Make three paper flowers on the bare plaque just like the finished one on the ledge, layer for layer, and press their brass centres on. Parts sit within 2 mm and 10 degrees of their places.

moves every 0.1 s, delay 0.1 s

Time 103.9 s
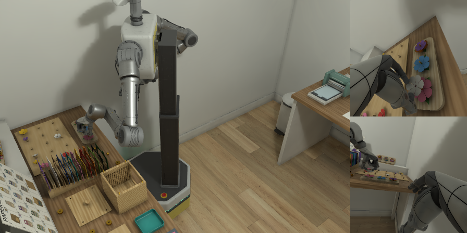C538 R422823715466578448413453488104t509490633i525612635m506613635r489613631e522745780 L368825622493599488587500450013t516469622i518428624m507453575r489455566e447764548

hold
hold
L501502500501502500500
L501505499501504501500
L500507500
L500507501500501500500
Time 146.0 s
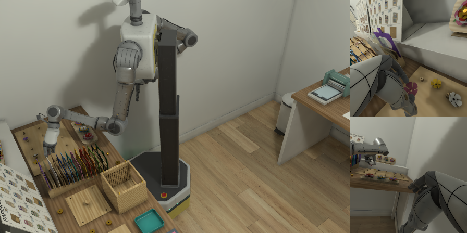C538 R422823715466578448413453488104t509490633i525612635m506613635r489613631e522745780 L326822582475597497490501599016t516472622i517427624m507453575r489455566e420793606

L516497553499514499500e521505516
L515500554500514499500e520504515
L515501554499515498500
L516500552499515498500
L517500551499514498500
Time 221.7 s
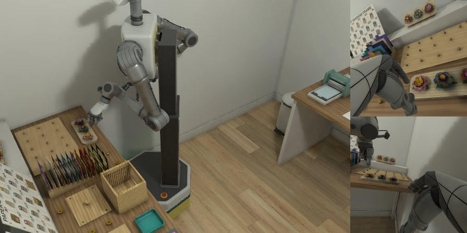C538 R422823715466578448413453488104t509490633i525612635m506613635r489613631e522745780 L383814634486599503555506583014t516471622i518428624m506453580r489457571e475790612

L522502481501479499500
L520502479502480500500
L518503478501480500500
L517504476501479499500
L515504474501479499500e506497513
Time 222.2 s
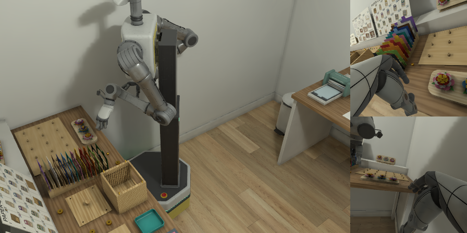C538 R422823715466578448413453488104t509490633i525612635m506613635r489613631e522745780 L393815624486599500521503598014t516471622i518428624m506453580r489457571e485786620

L512504473502480499500e503498511
L511505473501481499500e501499510
L509505473501482500500e498500510
L509507467501486500500e502500500
L511511458e510495484
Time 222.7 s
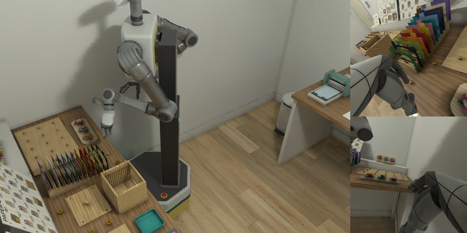C538 R422823715466578448413453488104t509490633i525612635m506613635r489613631e522745780 L399817610486599499488499599014t516471622i518428624m506453580r489457571e487785626

L512518457499498499500e516492476
L509526466e514492480
L504528480e509495488
L501523492e504497489
L499515499e501499488
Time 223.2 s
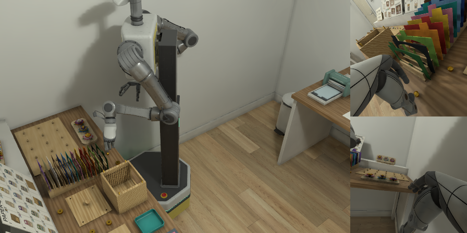C538 R422823715465578448413453488104t509490633i525612635m506613635r489613631e522745780 L404828594487599498484500599014t516471622i518428624m506453580r489457571e493782618

Le500500492
hold
L500500500
hold
L500503500
L500509500e500500494
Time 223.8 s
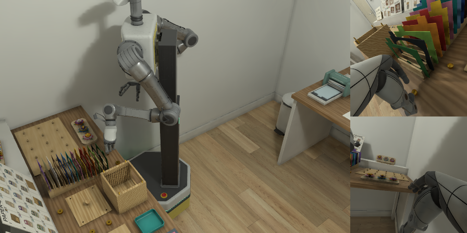C538 R422823715466578448413453488104t509490633i525612635m506613635r489613631e522745780 L404831594487599498484500599014t516471622i518428624m506453580r489457571e493782615

L500513500e499500487
L499514499e498500485
L499510499e498500489
Le499500494
hold
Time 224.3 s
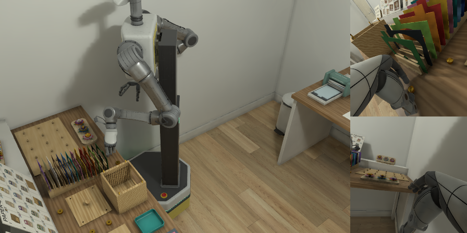C538 R422823715466578448413453488104t509490633i525612635m506613635r489613631e522745780 L404836594487599498484500599014t516471622i518428624m506453580r489457571e492782610

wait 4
L499500500
hold
hold
hold
Lt500497500i500504500
Lt501495500i501505500
Li501505500
Lt501495500i501505500
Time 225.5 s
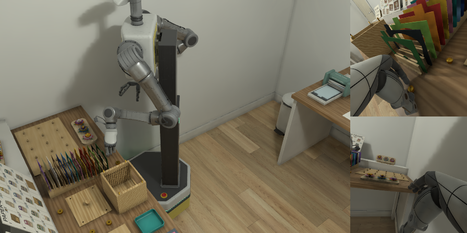C538 R422823715466578448413453488104t509490633i525612635m506613635r489613631e522745780 L404836594487599498484500599010t517468622i518431624m506453580r489457571e492782610

Lt501496500i500505500
Lt501496500i500505500
Lt501496500i500505500
Lt501496501i501506500
Lt500499500i500502499
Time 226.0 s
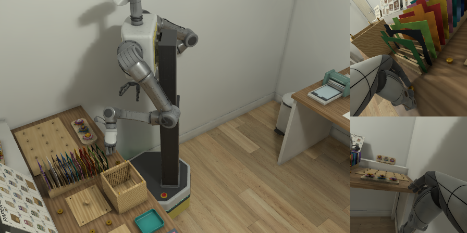C538 R422823715466578448413453488104t509490633i525612635m506613635r489613631e522745780 L404836594487599498484500599000t518462622i519437624m506454580r489457571e492782610

Lt500497499i500503498m500499499r500500499
L499500499t500497498m500500497r500500497
L499498499t501495499i501504499m500500497
L500496499m500500497r500500497
L500493500
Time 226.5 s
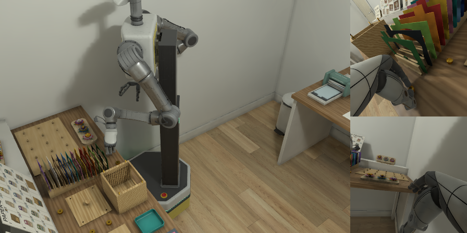C538 R422823715466578448413453488104t509490633i525612635m506613635r489613631e522745780 L404836594487599498484500599000t518462623i519438624m507453577r489457568e492782610

L500494500m500500497r500499498
hold
L500499499
hold
hold
L499504499t500498499i500502499
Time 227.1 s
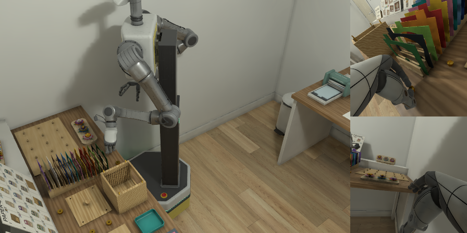C538 R422823715466578448413453488104t509490633i525612635m506613635r489613631e522745780 L404834594487599498484500599000t518461623i519438625m507453574r489456566e493782610

L499507499t500501500i500501500
Li500499500
L500502500t500501500
Lt500502500i500497500m500500501r500500501
L499499500t499504499i499495499m500500502r500501503
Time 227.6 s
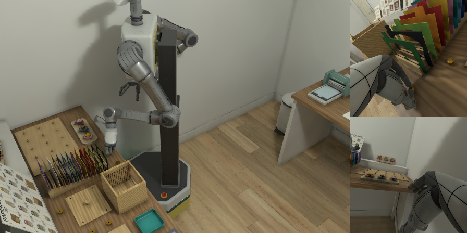C538 R422823715466578448413453488104t509490633i525612635m506613635r489613631e522745780 L404836594487599498484500599000t518462623i519438625m507453574r489456566e492782610

L499495499t499507499i499493499m500500505r500501504
L500491499t498509499i498491499m500500502
L501489499t499506500m500500502r500500502
L501488500m500500502e501499498
L500492500500499500500m500500503r500500501
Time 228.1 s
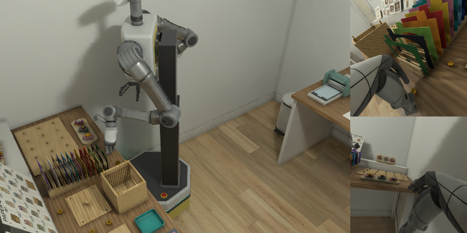C538 R422823715466578448413453488104t509490633i525612635m506613635r489613631e522745780 L404832594487599498484500599014t516471622i518428624m507453577r489457570e493782610

hold
hold
hold
L497504500501496496500
L496508501502492492500
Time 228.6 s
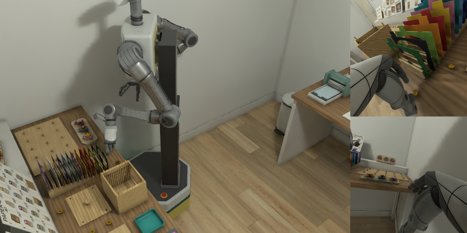C538 R422823715466578448413453488104t509490633i525612635m506613635r489613631e522745780 L404830594487599498483500599016t516472622i517426624m507453580r489457571e493782610

L495511502502492492500
L497511501501494494500
L499511500
L499509500
L499505499
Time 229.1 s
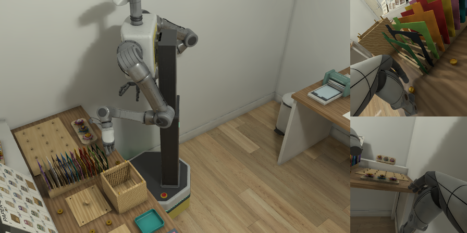C538 R422823715466578448413453488104t509490633i525612635m506613635r489613631e522745780 L403835594497600499473500596016t516472622i517426624m507453580r489457571e485787615

hold
hold
L500500500
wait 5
Lt501496500i501503500
Lt501495500i501505500
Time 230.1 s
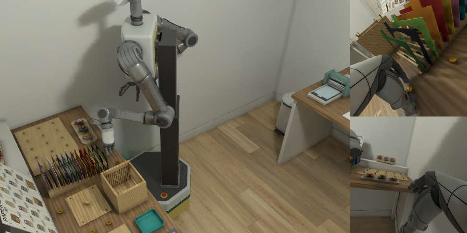C538 R422823715466578448413453488104t509490633i525612635m506613635r489613631e522745780 L403837594497600499473500596016t516472622i517426624m507453580r489457571e484787615

Lt501495500
Lt501495500i500505500
Lt501495500i500505500
Lt501495500i500505500
Lt501495500i501505500
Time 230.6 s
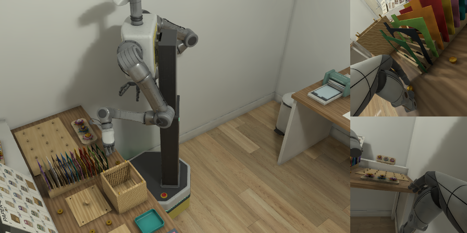C538 R422823715466578448413453488104t509490633i525612635m506613635r489613631e522745780 L403837594497600499473500596005t517464622i518433624m507453580r489457571e484787615

Lt501495500i501505500
Lt500498499i500502499
Lt500497499i500503498m500500498r500500498
L500500499m500500497r500500497
L500498499t501496499i501504499m500500496r500500497
L500496499m500500497r500499497
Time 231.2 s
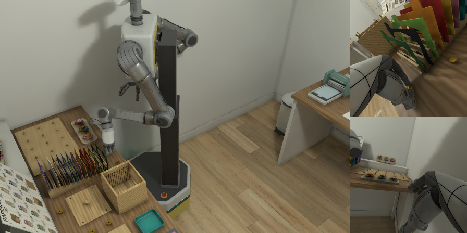C538 R422823715466578448413453488104t509490633i525612635m506613635r489613631e522745780 L403836594497600499473500596000t518461622i519437623m507453578r489457569e485787615

L500494499e500500497
L500494499m500499498r500499498e499500497
L499496500e499500498
hold
hold
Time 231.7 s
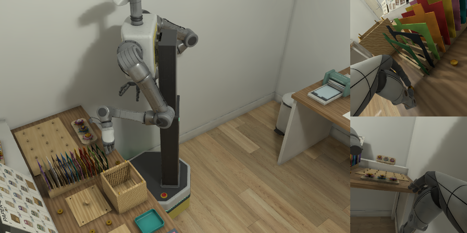C538 R422823715466578448413453488104t509490633i525612635m506613635r489613631e522745780 L403834594497600499473500596000t518460622i519437624m507452574r489455566e485787614

hold
L500492499500502500500
L500484499500506501500
L501477503499511502500
L500474508499515502500
L501474518499517503500e514491485
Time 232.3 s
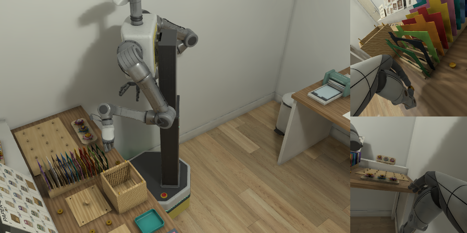C538 R422823715466578448413453488104t509490633i525612635m506613635r489613631e522745780 L403829594496600499481500598000t518460622i519437624m507452574r489455566e487785612

L501476527499518503500e514491487
L499480535499518503500e510494493
L495483539499518503500e503498497
L489488540499518503500e495503499
L483491539499518502500e487507500
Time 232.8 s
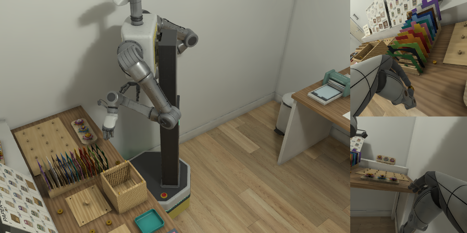C538 R422823715465578448413453488104t509490633i525612635m506613635r489613631e522745780 L403817609490600498512503599000t518460622i519437624m507452574r489455566e492782607

L474496535498518501500e476513500
L465499530498518500500e466517500
L457503521498517500500e459518497
L453505514498517499500e456516493
L453508506497517499500e458512487
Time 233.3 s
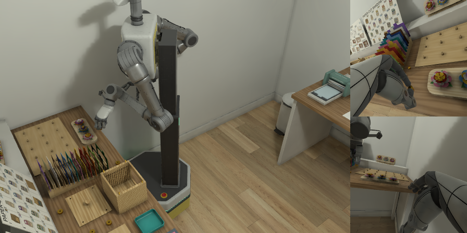C538 R422823715465578448413453488104t509490633i525612635m506613635r489613631e522745780 L389815625488599497542507591000t518460622i519437624m507452574r489455566e478789607

L456510501497516499500e463507482
L468514498498515500500e475502478
L479517498499514500500
L490517499500510500500
L497514499
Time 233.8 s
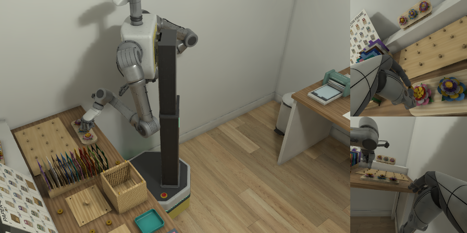C538 R422823715466578448413453488104t509490633i525612635m506613635r489613631e522745780 L371821626489599496565510576000t518460622i519437624m507452574r489455566e463792599

L500509499
L500504499500500501500
hold
hold
L499502499
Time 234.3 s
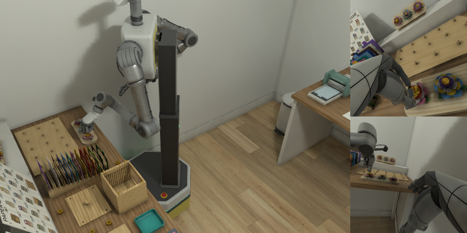C538 R422823715466578448413453488104t509490633i525612635m506613635r489613631e522745780 L370825626489599496567511573000t518460622i519437624m507452574r489455566e463791596

L498505500500501500500
L498507500
L499508500
hold
hold
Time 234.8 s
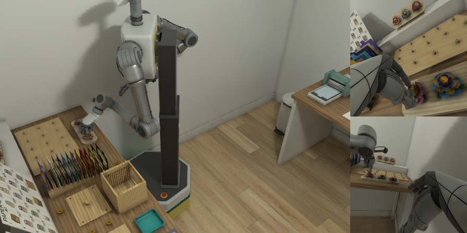C538 R422823715466578448413453488104t509490633i525612635m506613635r489613631e522745780 L369828626489599496568511572000t518460622i519437624m507452574r489455566e463791596

hold
L500502499
L500503499
L500505500
L500506501
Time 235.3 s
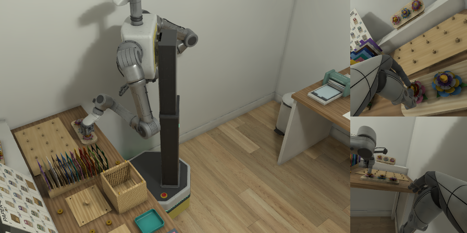C538 R422823715466578448413453488104t509490633i525612635m506613635r489613631e522745780 L370828626488599496568511572000t518460622i519437624m507452574r489455566e464791596

hold
hold
hold
L499502500
L499500500
L499499500
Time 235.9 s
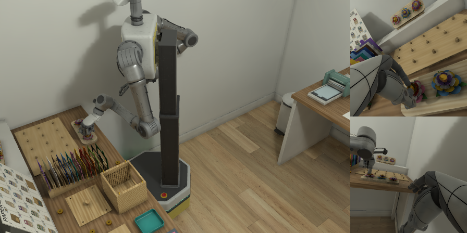C538 R422823715466578448413453488104t509490633i525612635m506613635r489613631e522745780 L370829626488599496568511572000t518460622i519436624m507452574r489455566e464791596

L499498500e497499498
hold
hold
hold
hold
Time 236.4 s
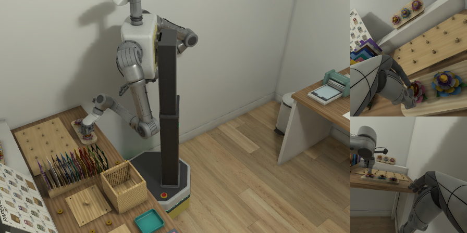C538 R422823715466578448413453488104t509490633i525612635m506613635r489613631e522745780 L370828626488599496568511572000t518460622i519436624m507452574r489455566e463791596

L500501500t501499499i500502499
Lt500501500i500501500
Li500499500
L500499500
L500494499t500502500i500498500
L500489498i500498500
L500488492497502497500t499506500i499495500m500500503r500501502
L500490483494505493500t499508500i499493499m500501504r500501504
L500494468491508490500t499507500m500501505r500501504e489495474
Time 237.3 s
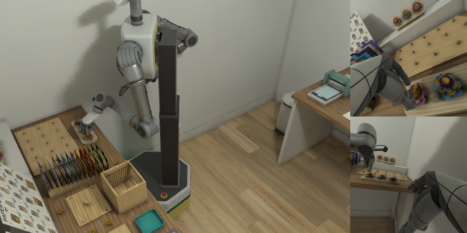C538 R422823715466578448413453488104t509490633i525612635m506613635r489613631e522745780 L370825625490599495569511572004t517463622i519433624m507452575r489456566e463791595

L502497457489510488500i499497500m500500503r500500503e491490463
L504499450488510487500m500500502r500500502e493486459
L505499449488510487500e496483459
L505502450488510487500e497481460
L504505453488510487500e497480463
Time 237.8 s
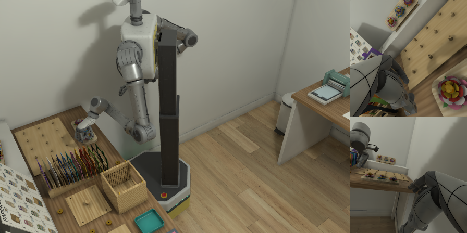C538 R422823715466578448413453488104t509490633i525612635m506613635r489613631e522745780 L372823603508597477581507558014t516470622i517427624m507453580r489457571e459786578

L503510460489510488500e496482469
L503513469490508490500e496486477
L503515482494505494500
L502514494497502497500
L501509500
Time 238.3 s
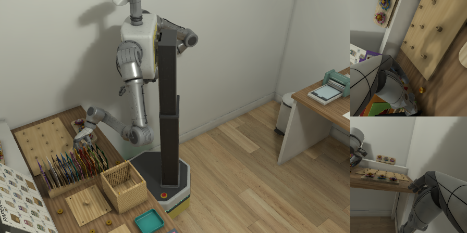C538 R422823715466578448413453488104t509490633i525612635m506613635r489613631e523745780 L374828584520589458590500544014t516470622i517427624m507453580r489457571e457778564

hold
hold
hold
L500505501
L499509501
L499511500
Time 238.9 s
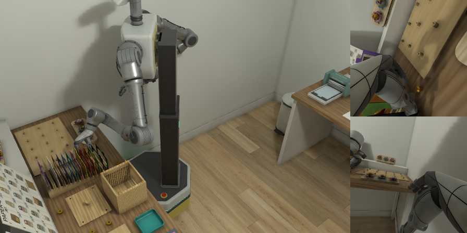C538 R422823715466578448413453488104t509490633i525612635m506613635r489613631e523745780 L375831584521588458590500544014t516470622i517427624m507453580r489457571e457778565

L500510499
L500510500
L500508500
L499505501
hold
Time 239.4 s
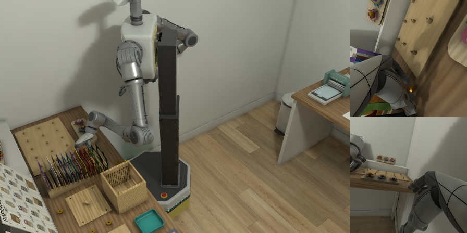C538 R422823715466578448413453488104t509490633i525612635m506613635r489613631e523745780 L374836584521588458590500544014t516470622i517427624m507453580r489457571e457779566

L500500500
hold
hold
hold
Lt501497500i501504500
Lt501495500i501506500
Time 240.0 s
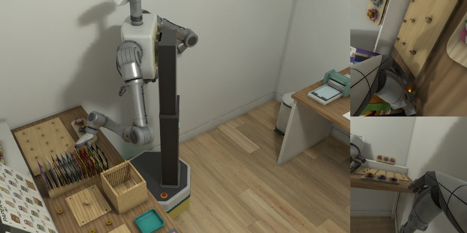C538 R422823715466578448413453488104t509490633i525612635m506613635r489613631e523745780 L374837584521588458590500544014t516470622i517427624m507453580r489457571e457779566

hold
Lt501495500i501506500
Lt501495500i501506500
Lt501495500i500506500
Lt500499500i500502499
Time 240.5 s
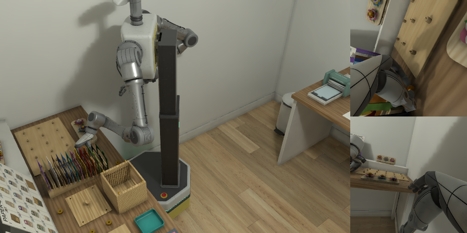C538 R422823715466578448413453488104t509490633i525612635m506613635r489613631e523745780 L374837584521588458590500544003t517464622i519435624m507453580r489457571e457779566

Lt500498499i500503498m500500499r500500499
L500499500m500500497r500500497
L500497501t501495498i501505498
L501494501m500500497r500500497
L500492501
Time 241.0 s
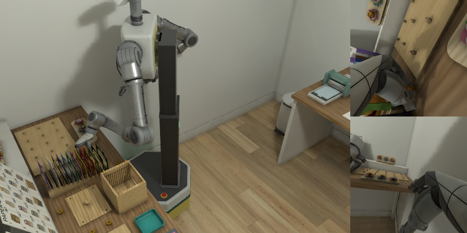C538 R422823715466578448413453488104t509490633i525612635m506613635r489613631e523745780 L374836584521588458590500544001t517463622i519438624m507453577r489456568e457779566

L500493500t500497499i500502499m500500497r500499498
L500496500
hold
hold
L499494501500502499500
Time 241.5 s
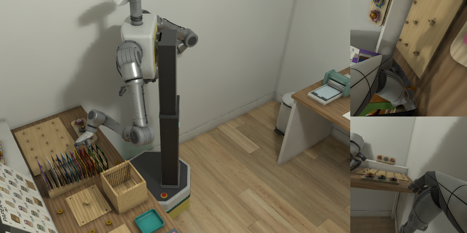C538 R422823715466578448413453488104t509490633i525612635m506613635r489613631e523745780 L375834584521588458590500544001t518463622i519438623m507453574r489456566e458779566

L496487502499505499500e493496491
L486484506498511498500
L474485511498516496500
L462489517498519495500
L455494520497520495500
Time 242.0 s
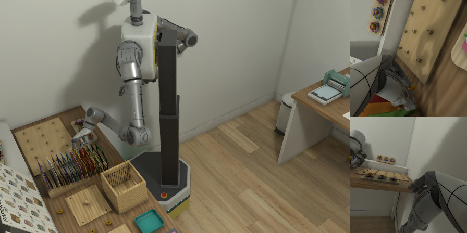C538 R422823715465578448413453488104t509490633i525612635m506613635r489613631e522745780 L369829587517587453595498531001t518463622i519438623m507453574r489456566e452777562

L454499522497519495500e454499499
L456501522498519495500
L462505518499520496500
L471509515499519496500
L484512509499514497500
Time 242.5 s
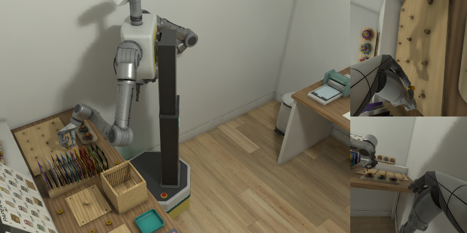C538 R422823715466578448413453488104t509490633i525612635m506613635r489613631e522745780 L347828596507583444599489497001t518463622i519438623m507453574r489456566e430777562

L494512504500509499500
L500511501500504500500
L501509500
L501506501
L501502500501500500500
